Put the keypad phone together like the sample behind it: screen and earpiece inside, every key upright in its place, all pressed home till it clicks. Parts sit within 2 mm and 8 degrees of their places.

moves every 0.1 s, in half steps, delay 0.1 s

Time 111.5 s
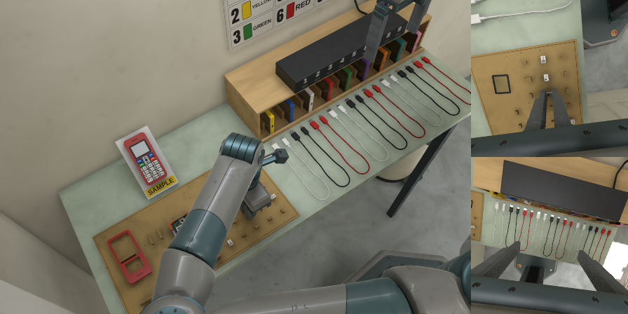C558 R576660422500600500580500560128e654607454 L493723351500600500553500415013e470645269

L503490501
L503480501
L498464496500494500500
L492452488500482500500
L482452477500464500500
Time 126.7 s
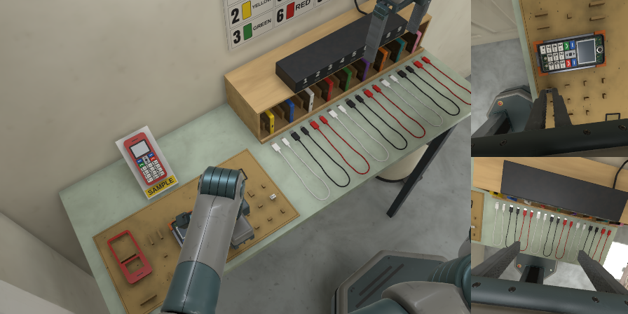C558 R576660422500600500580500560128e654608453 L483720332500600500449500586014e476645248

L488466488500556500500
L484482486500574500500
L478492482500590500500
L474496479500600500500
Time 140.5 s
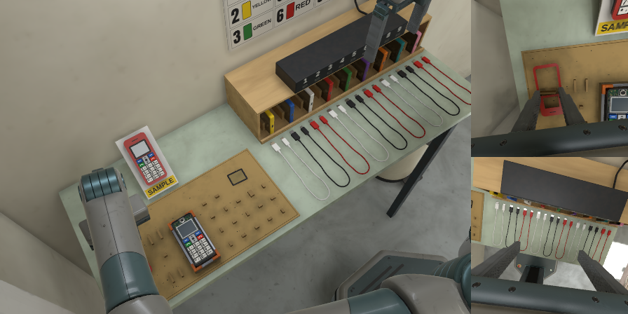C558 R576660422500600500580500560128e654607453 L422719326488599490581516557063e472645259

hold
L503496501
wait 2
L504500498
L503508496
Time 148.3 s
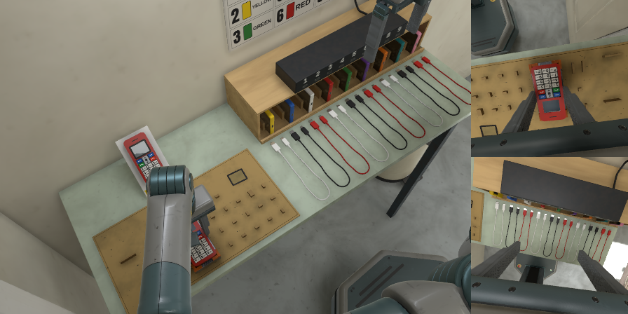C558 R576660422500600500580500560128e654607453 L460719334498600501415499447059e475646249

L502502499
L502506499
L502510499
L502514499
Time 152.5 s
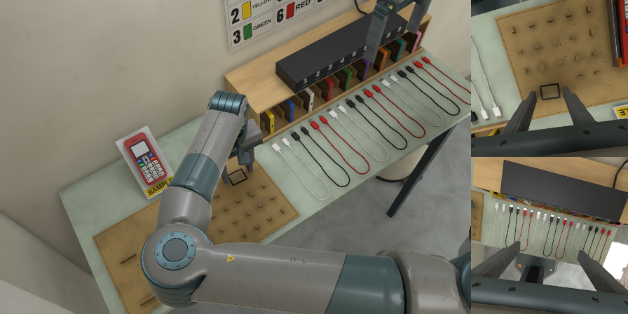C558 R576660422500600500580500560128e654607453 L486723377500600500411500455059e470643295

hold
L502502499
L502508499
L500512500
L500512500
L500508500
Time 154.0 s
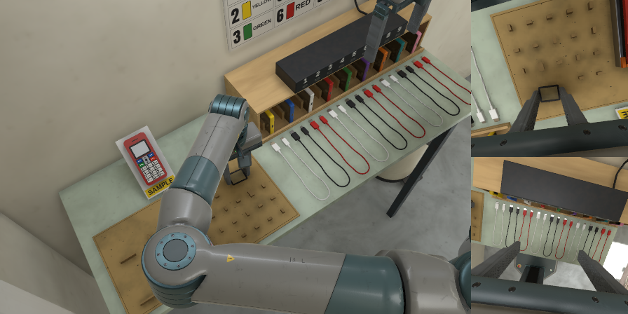C558 R576660422500600500580500560128e654607453 L486725377500600500411500455044e470645295

L501482497
L494464487
L481448469
L460442446500496500500
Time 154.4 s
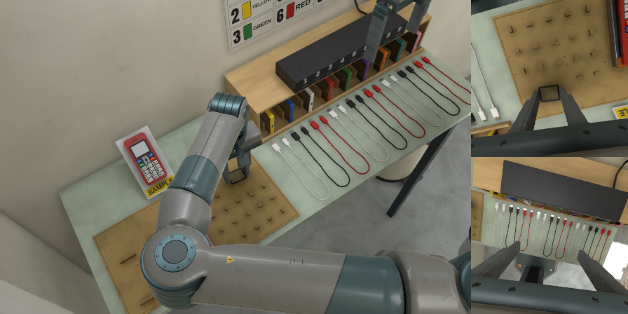C558 R576660422500600500580500560128e654607453 L485721376499600500411500455044e470643293

L439448421499494498500
L422462400497492499500e500490400
L411478385497492499500e505494391
L408488380498492501500
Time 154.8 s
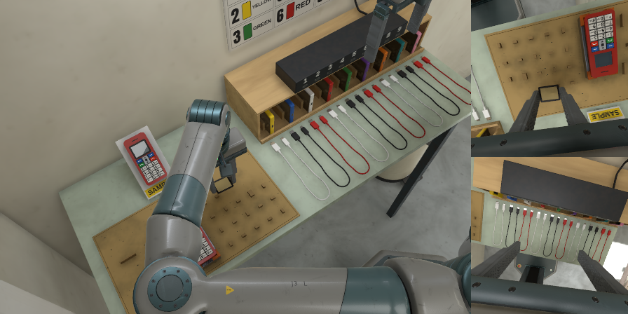C558 R576660422500600500580500560128e654607453 L474715362500600500412500452044e470641277

L408494380498492501500
L418496391500492500500
L429500410
L451504435499496503500
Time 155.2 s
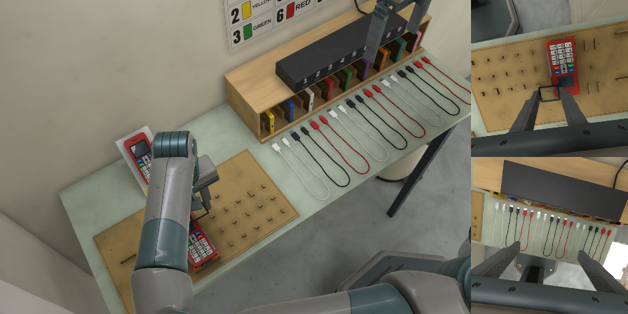C558 R576660422500600500580500560128e654608453 L460714345501600500414501448044e472643261

L473506462
L489504483499498503500
hold
hold
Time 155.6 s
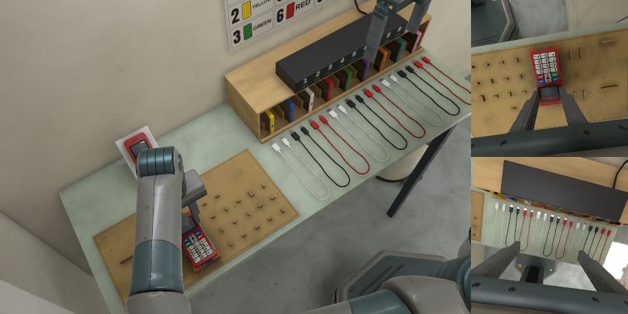C558 R576660422500600500580500560128e654608453 L456716340500600500415499447044e473644257

hold
L503502496
L503506496
L503512496
L503512496
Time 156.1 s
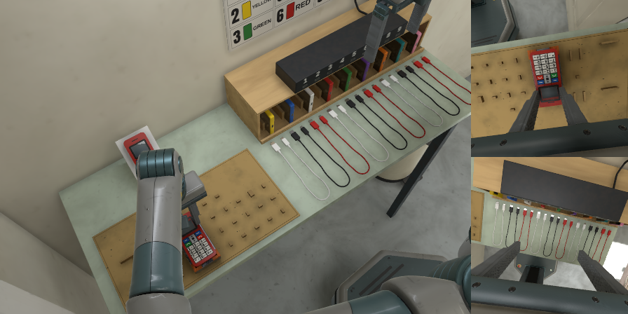C558 R576660422500600500580500560128e654608453 L456717340500600500415500447044e473644257

hold
hold
L502500499
hold
hold
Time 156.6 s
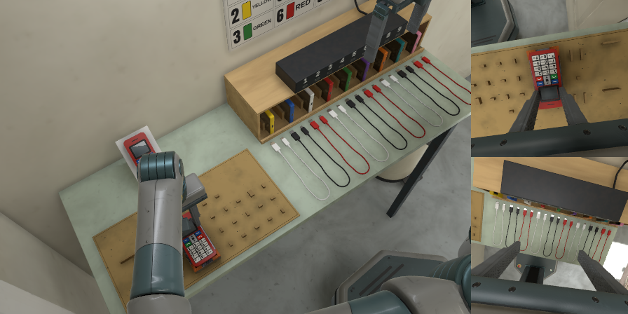C558 R576660422500600500580500560128e654608453 L456718340500600500415500447044e473645256

hold
L503498501500500500514
L503498501500500500509
hold
hold
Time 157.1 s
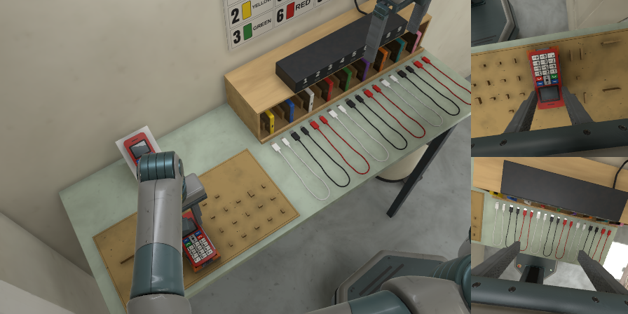C558 R576660422500600500580500560128e654608453 L456718340500600500415500447053e473645257

L504496498
L504490498
L506484499
L522484509
L538486519
L544492526
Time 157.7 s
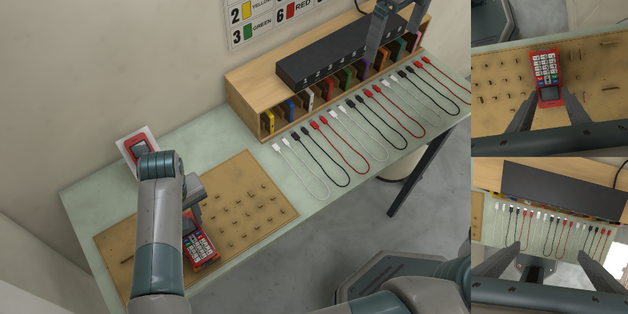C558 R576660422500600500580500560128e654608453 L457717340500600500415500447053e473644257

L540498523
L525506515
L514514506e497498512
L505518502
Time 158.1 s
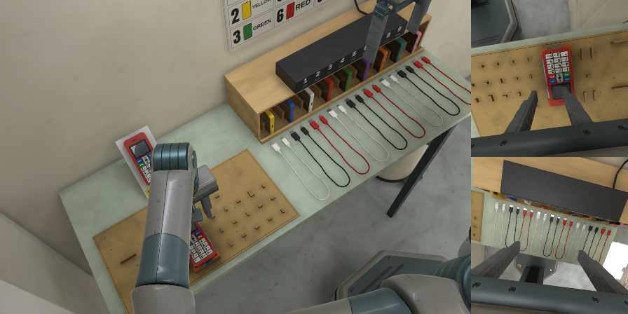C558 R576660422500600500580500560128e654608453 L463717344500600500415500447053e472644259

L504516498
L502512499
L502510499
L502500499
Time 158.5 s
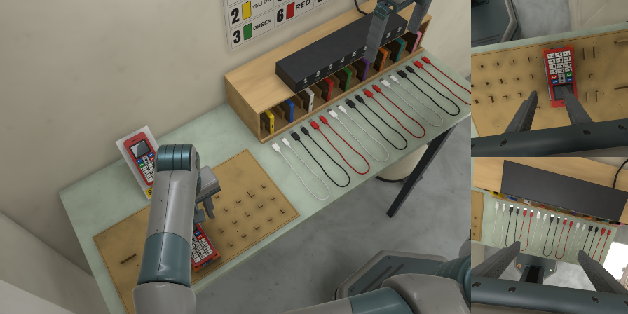C558 R577660422500600500580500560128e654607453 L463718344499600500415499447054e472644260

L502486499
L501470497
L500452496
L501434484
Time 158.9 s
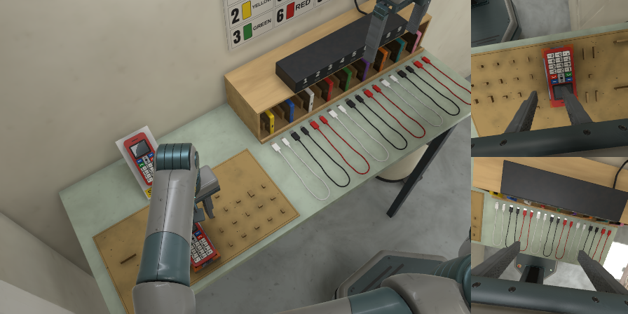C558 R576660422500600500580500560128e654607453 L462716344500600500415499447053e472643259

L503424474
L501422462
L501428455
L501442455
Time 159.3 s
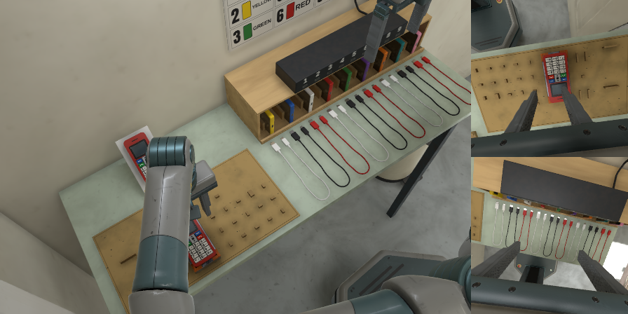C558 R577660422500600500580500560128e654607453 L462705340500600500415500447053e474641254

L501460462
L502476472
L502488486
hold
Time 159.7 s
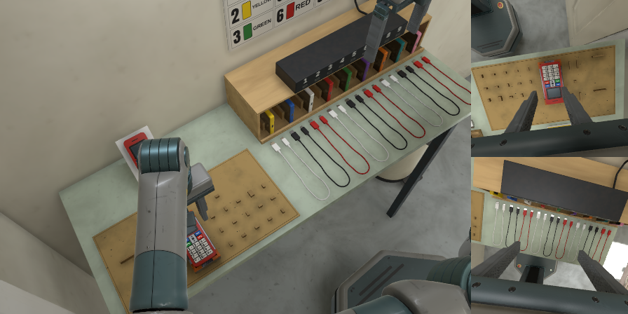C558 R576660422500600500580500560128e654607453 L462699334500600500415500447053e475641250

hold
hold
hold
hold
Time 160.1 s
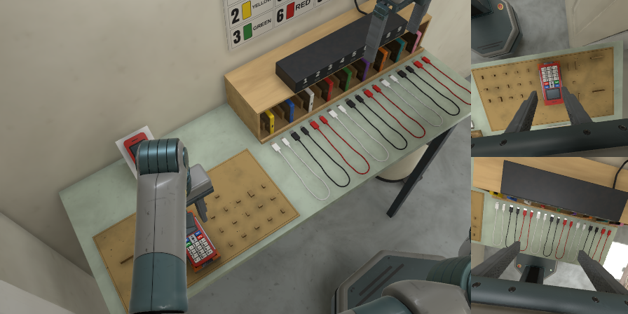C558 R576660422500600500580500560128e654607453 L462699333500600500415500447053e475640250

hold
hold
hold
hold
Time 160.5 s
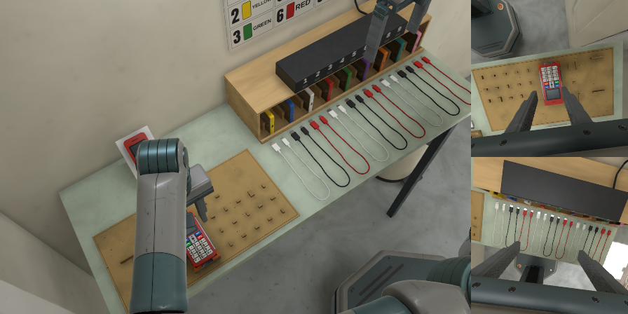C558 R576660422500600500580500560128e654607453 L462699333500600500415500447053e475640250

done
